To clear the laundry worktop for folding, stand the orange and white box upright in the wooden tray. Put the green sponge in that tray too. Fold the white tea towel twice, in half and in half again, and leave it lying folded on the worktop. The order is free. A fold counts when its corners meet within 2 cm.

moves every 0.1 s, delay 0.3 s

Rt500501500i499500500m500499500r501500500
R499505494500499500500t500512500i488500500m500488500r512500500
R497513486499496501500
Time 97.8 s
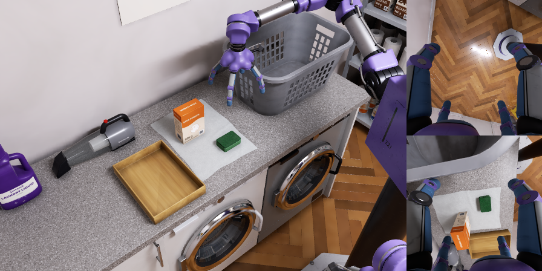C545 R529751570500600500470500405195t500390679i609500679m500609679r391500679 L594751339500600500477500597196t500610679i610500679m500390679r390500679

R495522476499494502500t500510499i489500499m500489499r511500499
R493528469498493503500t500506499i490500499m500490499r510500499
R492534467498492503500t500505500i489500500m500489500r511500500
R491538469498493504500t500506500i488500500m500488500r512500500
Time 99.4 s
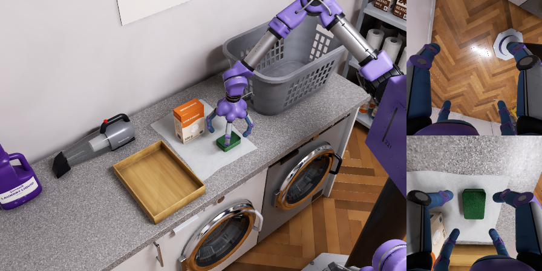C545 R521795547492600496486495401130t500423679i573500679m500573679r427500679 L594751339500600500477500597196t500610679i610500679m500390679r390500679

R501520501502500498500
R500525501502500498500
R500526500
R500522500
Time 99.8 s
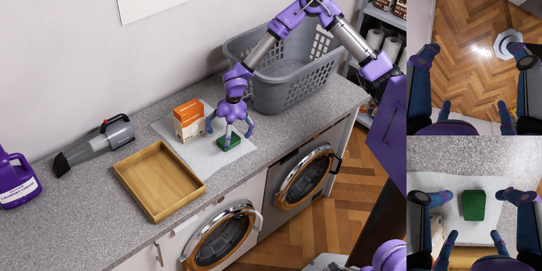C545 R522798547493600497486496401135t500423679i577500679m500577679r423500679 L594751339500600500477500597196t500610679i610500679m500390679r390500679

R500517500
R500509500
hold
hold
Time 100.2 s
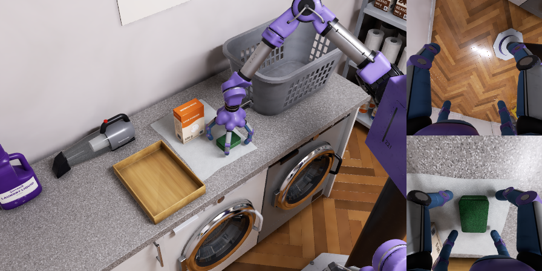C545 R522808547495600499486498401135t500423679i577500679m500577679r423500679 L594751339500600500477500597196t500610679i610500679m500390679r390500679

hold
Rt500506500i494500500m500494500r506500500
Rt500512500i488500500m500488500r512500500
Rt500512500i488500500m500488500r512500500
Rt500512500i488500500m500488500r512500500
Rt500512500i488500500m500488500r512500500
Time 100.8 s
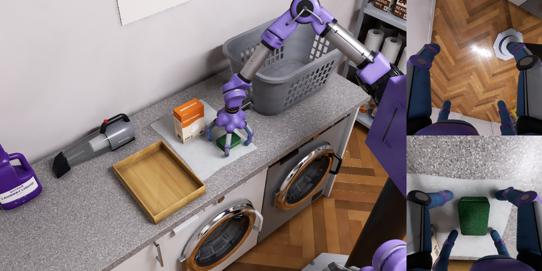C545 R522809547495600499486498401132t500424679i576500679m500576679r424500679 L594751339500600500477500597196t500610679i610500679m500390679r390500679

Rt500512500i488500500m500488500r512500500
Rt500512500i488500500m500488500r512500500
Rt500512500i488500500m500488500r512500500
Rt500506500i489500500m500488500r511500500
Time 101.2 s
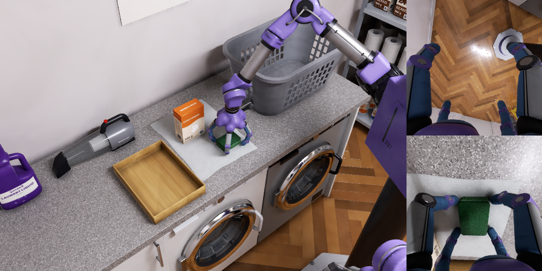C545 R522809547495600499486498401101t500441679i561500679m500561679r439500679 L594751339500600500477500597196t500610679i610500679m500390679r390500679

Rt500506500i494500500m500494500r506500500
Rt500502499i498500499m500499499r507500499
Rt500506498i493500498m500493498r507500498
Rt500510497i487499496m500486496r513500496
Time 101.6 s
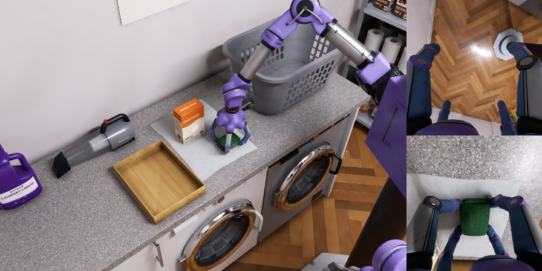C545 R522809547494600499486498401080t500451680i551500680m500551680r449500680 L594751339500600500477500597196t500610679i610500679m500390679r390500679

Rt500513496i482499495m500481495r516500495
hold
Rt500509497r512501496
Ri489499497r511501497
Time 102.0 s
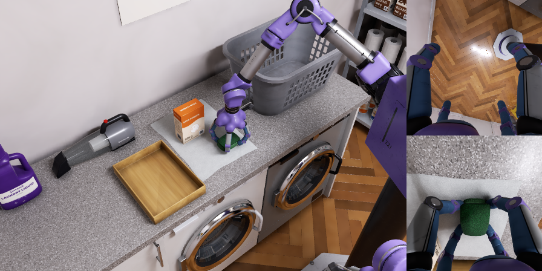C545 R522809547494600499486498401072t500455679i547501679m501547679r454499679 L594751339500600500477500597196t500610679i610500679m500390679r390500679

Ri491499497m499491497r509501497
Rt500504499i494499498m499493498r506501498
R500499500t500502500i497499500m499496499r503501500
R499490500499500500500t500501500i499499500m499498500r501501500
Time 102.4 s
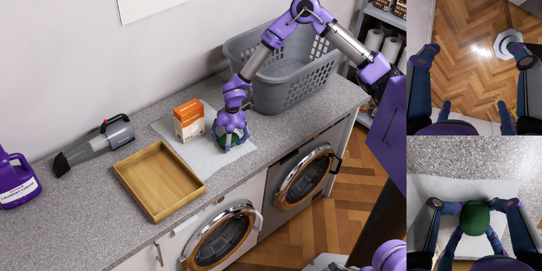C545 R522809547495600499486498401062t500460677i541501677m501542678r459499677 L594751339500600500477500597196t500610679i610500679m500390679r390500679

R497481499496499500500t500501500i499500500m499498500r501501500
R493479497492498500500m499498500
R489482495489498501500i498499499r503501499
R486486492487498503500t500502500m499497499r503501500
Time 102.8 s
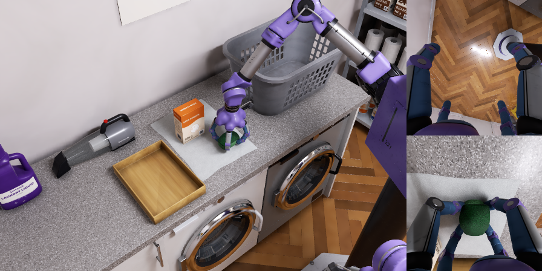C545 R522808547495600498486497401066t500458678i543500678m501543678r457499678 L594751339500600500477500597196t500610679i610500679m500390679r390500679

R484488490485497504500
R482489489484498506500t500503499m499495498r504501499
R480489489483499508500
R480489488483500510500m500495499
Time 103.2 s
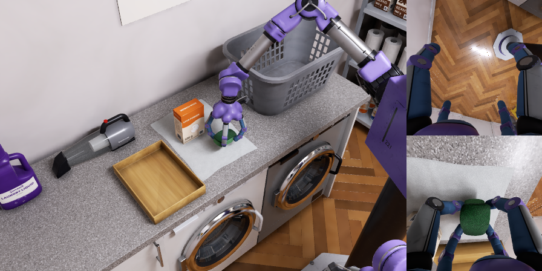C545 R517800545493598484489483402070t500457679i547501679m501547680r454499679 L594751339500600500477500597196t500610679i610500679m500390679r390500679

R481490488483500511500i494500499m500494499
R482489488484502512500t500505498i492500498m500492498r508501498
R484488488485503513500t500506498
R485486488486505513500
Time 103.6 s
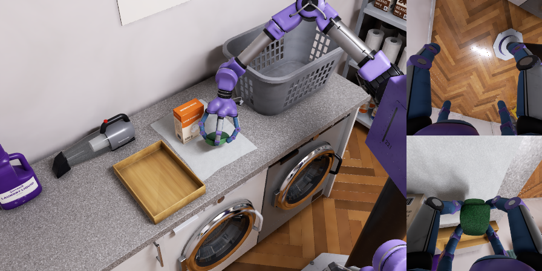C545 R509795539484591461494460409071t500456679i547500679m500547679r453499680 L594751339500600500477500597196t500610679i610500679m500390679r390500679

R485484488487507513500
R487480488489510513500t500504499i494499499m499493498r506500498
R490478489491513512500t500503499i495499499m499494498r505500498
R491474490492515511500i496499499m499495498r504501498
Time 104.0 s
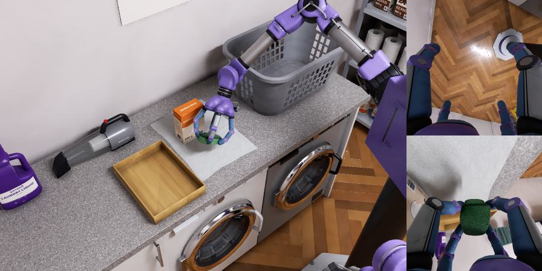C545 R500788532465574443500439421069t500457679i546501679m501546679r455500679 L594751339500600500477500597196t500610679i610500679m500390679r390500679

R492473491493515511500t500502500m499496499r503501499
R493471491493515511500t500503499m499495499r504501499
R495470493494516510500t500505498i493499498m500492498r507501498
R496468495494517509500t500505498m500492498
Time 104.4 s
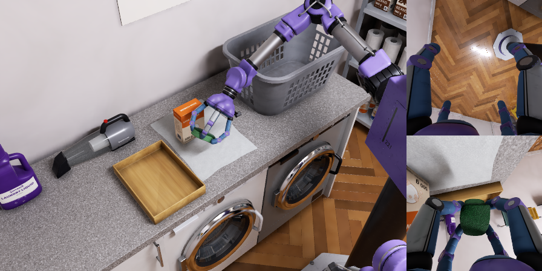C545 R495779528445561443498431428070t500457679i546501679m501546679r455499679 L594751339500600500477500597196t500610679i610500679m500390679r390500679

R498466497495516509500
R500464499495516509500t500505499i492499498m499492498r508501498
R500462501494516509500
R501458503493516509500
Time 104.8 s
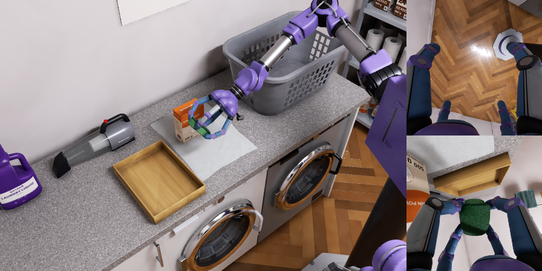C545 R492764526423546455491423436069t500457679i546501679m501546679r455499679 L594751339500600500477500597196t500610679i610500679m500390679r390500679

R501454506492516508500t500504499i494499499m499493498r505500499
R501452510491516508500t500503499i496499499m499495498r504500499
R499450512490515508500m500496499r503501499
R499449514489514508500t500502499i497499499r503501499
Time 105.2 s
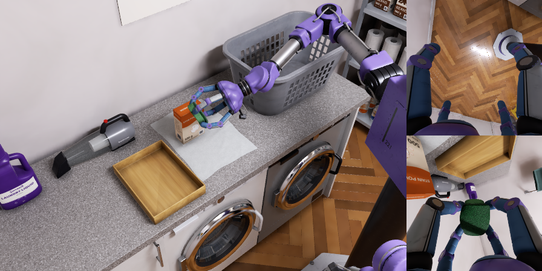C545 R492747527410533471487417446068t500458679i545501679m501545679r456500679 L594751339500600500477500597196t500610679i610500679m500390679r390500679

R499448516488513508500m500496499
R499448518487513508500
R500449521486512508500i495499499m499495499
R502449522486512507500t500505499i492499498m499492498r507501498
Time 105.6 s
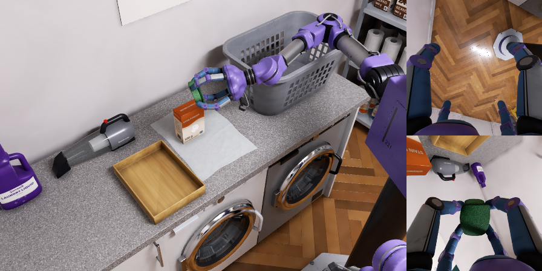C545 R491725533403521487485409462070t500457679i546501679m501547679r454499679 L594751339500600500477500597196t500610679i610500679m500390679r390500679

R505449522486511506500t500506499i491500498m499491498r508501498
R507452522485510505500
R507454522484509504500t500504498i494499498m499494498r506501498
R509455522483508503500t500503499i495499499r505501499
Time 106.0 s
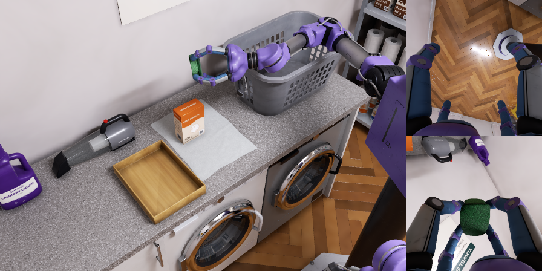C545 R491706541401511500489403480071t500456679i547500679m501547680r454499679 L594751339500600500477500597196t500610679i610500679m500390679r390500679

R510457522483507502500i496499499m500495499r504501499
R509459521482506502500m500496499
R507462519482504501500t500503499i497499499r504501499
R502468517483499499500
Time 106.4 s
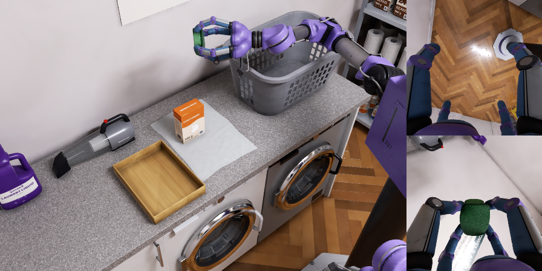C545 R495684551401508511493401508069t500457679i545501679m500546679r455499679 L594751339500600500477500597196t500610679i610500679m500390679r390500679

R500471515484495497500m499496499r504500499
R499475514489491493500
R496481513494488490500r504500499
R498486513499486490500t500503499
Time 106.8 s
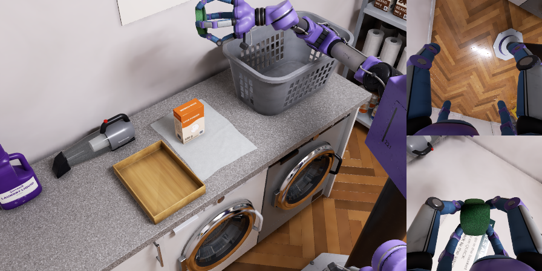C545 R498669559401512511492406534071t500456679i547501680m501547680r454500679 L594751339500600500477500597196t500610679i610500679m500390679r390500679

R501490511501485491500
R500495507501490494500r504501499
hold
hold
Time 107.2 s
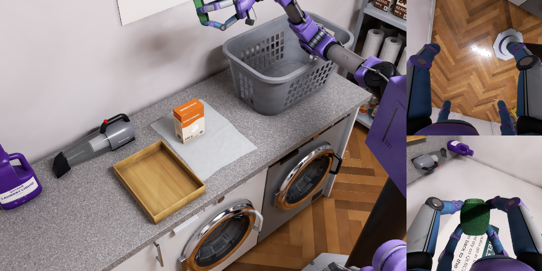C545 R498661564404526492473411537072t500456679i547501680m500547680r454499679 L594751339500600500477500597196t500610679i610500679m500390679r390500679

hold
hold
hold
R500500500
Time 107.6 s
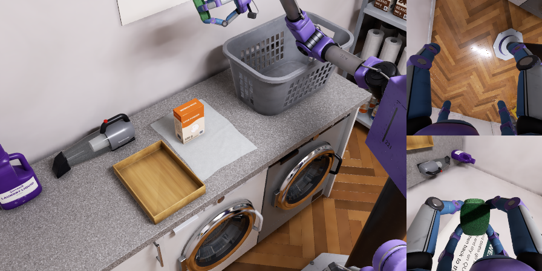C545 R498661565406530486467412535072t500456679i547501680m500547680r453499679 L594751339500600500477500597196t500610679i610500679m500390679r390500679

R499501502501497498500
R498501505502491494500
R497502507503485492500
R494505506504483492500
R492510503505483493500
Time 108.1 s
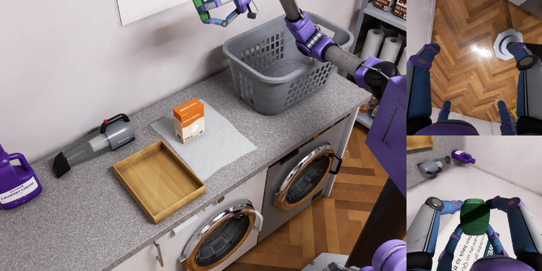C545 R497661565406531485466412534072t500456679i547501680m500547680r453499679 L594751339500600500477500597196t500610679i610500679m500390679r390500679

R488515499505483493500
R485519495506484493500
R482523491507484494500
R480528488508484494500t500504499
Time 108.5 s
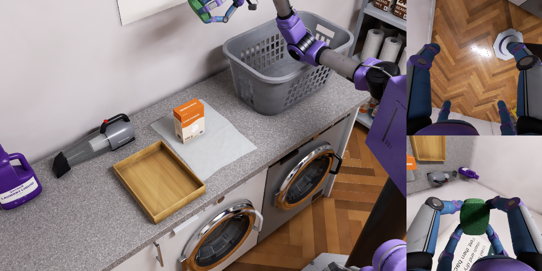C545 R496663567414541468452415522072t500456679i547501680m500547680r453499679 L594751339500600500477500597196t500610679i610500679m500390679r390500679

R478532485508484494500
R477535481509484495500
R476538478509484495500
R476541475509485495500
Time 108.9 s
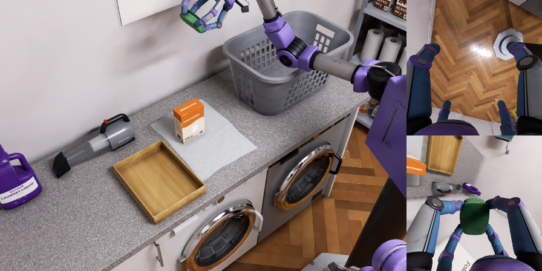C545 R489673563431553451440420498072t500456679i547501680m500547680r453499679 L594751339500600500477500597196t500610679i610500679m500390679r390500679

R477542473510486496500
R478544472510487496500t500503499
R480544472510488496500
R482544471510488497500
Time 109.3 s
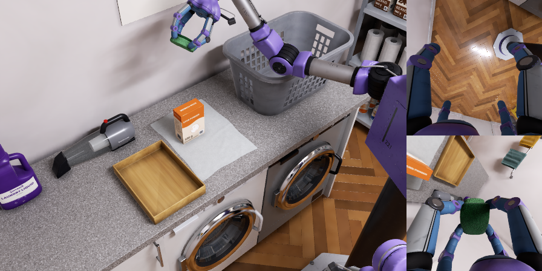C545 R480690554448564444438426473072t500456679i547501680m500547680r453499679 L594751339500600500477500597196t500610679i610500679m500390679r390500679

R484544470510488497500
R485545470509489497500t500504499m500494499r505501499
R486545470509490497500i495499499
R489546470510490498500m500494498
